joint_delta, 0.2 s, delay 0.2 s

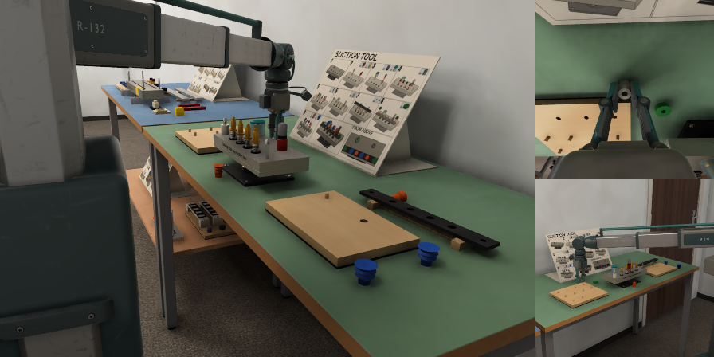R joints 47 85 200 200 0 -85 38, 639 -623 821, 0 0 -100, -100 -9 0, 19. Torso joints 638. Base. Camera -490 -168 1109, 89 -34 -32, -35 -94 2

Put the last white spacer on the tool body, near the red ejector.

R508531484484500469492496
